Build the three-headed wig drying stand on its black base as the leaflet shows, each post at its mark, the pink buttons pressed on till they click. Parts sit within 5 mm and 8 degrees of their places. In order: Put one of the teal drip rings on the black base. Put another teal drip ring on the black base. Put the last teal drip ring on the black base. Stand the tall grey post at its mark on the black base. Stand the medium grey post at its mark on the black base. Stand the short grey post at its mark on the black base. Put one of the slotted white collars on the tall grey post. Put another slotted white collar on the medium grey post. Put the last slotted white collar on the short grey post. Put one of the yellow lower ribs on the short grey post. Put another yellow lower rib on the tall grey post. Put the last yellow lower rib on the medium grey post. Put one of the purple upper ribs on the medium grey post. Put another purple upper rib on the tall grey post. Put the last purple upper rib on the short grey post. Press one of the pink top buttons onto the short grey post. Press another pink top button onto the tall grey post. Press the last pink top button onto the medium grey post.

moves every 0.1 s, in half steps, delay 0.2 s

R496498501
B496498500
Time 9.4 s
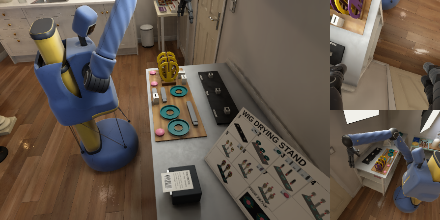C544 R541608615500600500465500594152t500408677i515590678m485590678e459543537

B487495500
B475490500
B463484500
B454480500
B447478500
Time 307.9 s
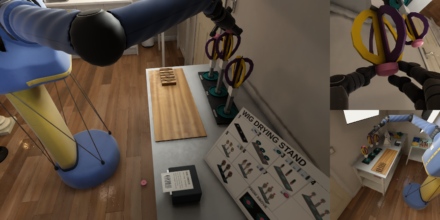C544 R585587485558554561441477577030t500473676i515532679m485517675e460542354

Rt500512496i500481495
Rt500505499i500492499m500499500
Rt500499500i500501500m500501500
Rt500498500i500502500m500502500
R497498502t500497500i500503500m500504500
Rt500496500i500503500m500505501
Rt500490500i500509499m500518502
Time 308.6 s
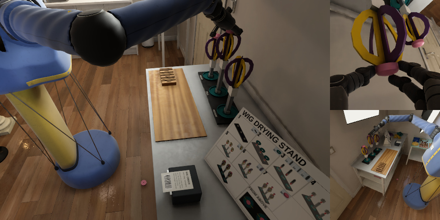C544 R585587485559554561441478577032t500471676i515534679m485518675e460542354

Rt500487500i500511499m500526502
Rt500489500i500507499m500519502
Ri500502500
Ri500499500
hold
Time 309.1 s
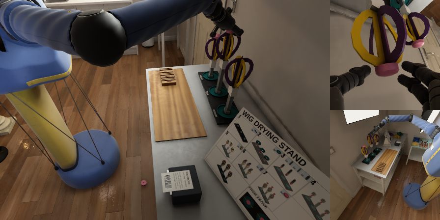C544 R585588485559554561441478577063t500458676i515545678m485541677e460542354

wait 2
R496494500
R492486498
R490476495
R480462491501498497500
R470452486501498495500
R450452468506500491500e453504449
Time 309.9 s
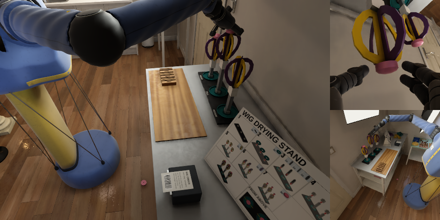C544 R584586485559554560441478577066t500455676i515544678m485543678e459542353

R431458448512502488500e425516424
R415472437520502490500
R404484435527502495500
R400506439533500503500
R398522448537498510500
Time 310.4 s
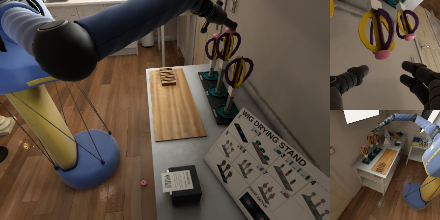C544 R570575474563544564440476576066t500455676i515544678m485543678e443545337

R400534458538496516500
R400542463539496521500
R402548471535494523500
R403552475535492526500
R402560478534492529500
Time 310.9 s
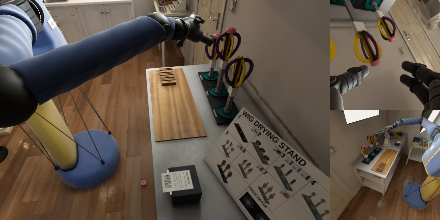C544 R544581461560528575444447564066t500455676i515544678m485543678e415556319

R402568478534492529500
R403574480529494529500
R402580482528494530500
R403582484525494529500
R405584483520494530500
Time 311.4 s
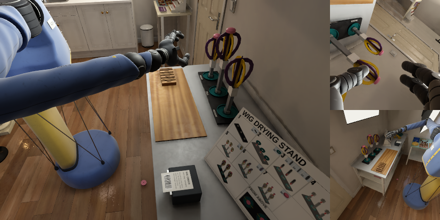C544 R518598455550518584459419542066t500455676i515544678m485543678e394559310

R408582484517494527500
R410582487516496526500e452518490
R413582485514498527500
R410584483513500529500
R409586481511500529500
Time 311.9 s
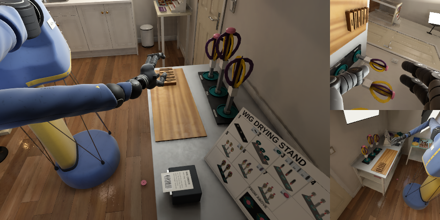C544 R493620450544514589481405525066t500455676i515544678m485543678e381558307

R417588483509500527500e484498496
R422590484508502528500
R427590484507504526500
R426592482507504526500
R426590482508506528500
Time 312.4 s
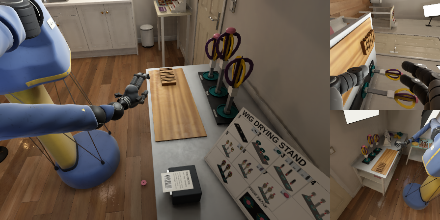C544 R471643445541515590507401514066t500455676i515544678m485543678e375559306

R435580486506506525500e526508505
R450566491504504518500e532512506
R458558493505504516500e546512510
R461558493505506516500e570510518
R464560494505506516500
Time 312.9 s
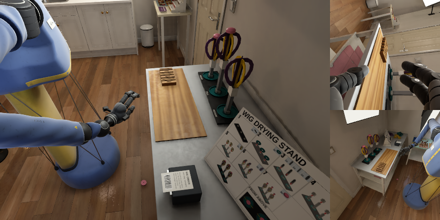C544 R455665441542519589528404507066t500455676i515544678m485543678e382560307

R465558493505506516500
R465558493505506516500
R467562492507508515500
R466568490508510516500
R468574489508512516500
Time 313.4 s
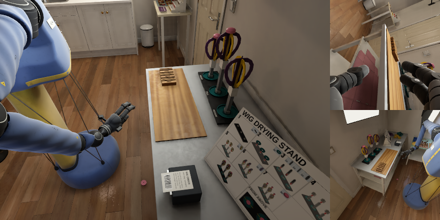C544 R444683438543521588543410500066t500455676i515544678m485543678e403565313

R469580491509514518500
R471588494511514519500
R473592498513516520500
R476594498514518519500
R477596497513518518500e516628561
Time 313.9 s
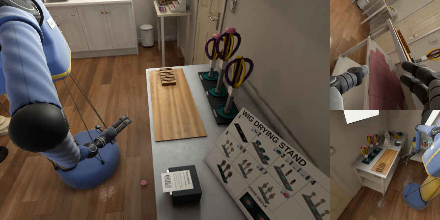C544 R436704435548521585557419487066t500455676i515544678m485543678e423586327

R484590496512518516500e505612553
R492580498511516514500e487596541
R493574497511516514500e468580524
R496576498511516514500e453574515
R498582497509516515500e445574513
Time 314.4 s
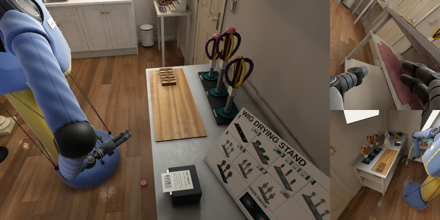C544 R432726434556519581566431471066t500455676i515544678m485543678e426616340

R499586498509516515500e442576517
R503598498510516517500e441582527
R507612500513518520500e442590540
R514614501513518520500
R519612500510516520500
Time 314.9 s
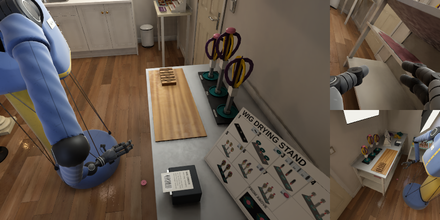C544 R432751433564518575570446453066t500455676i515544678m485543678e413637346

R528610499508512521500e440568537
R534610502508510521500e421560525
R538608500506510522500e419554524
R536598497504508521500e441548534
R536578497502504518500
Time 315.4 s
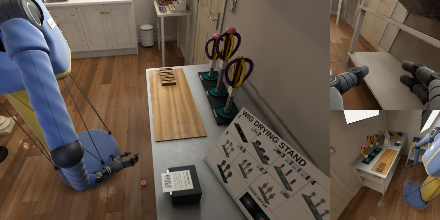C544 R437779433568521570572464441066t500455676i515544678m485543678e396658357

R532556502500502516500
R520534502
hold
hold
R500496500498500501500
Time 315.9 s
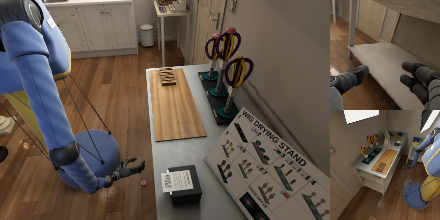C544 R446802433567528569574479436066t500455676i515544678m485543678e387668367

hold
hold
R498504501e501510502
R498514501e501520502
R499524503e499530503
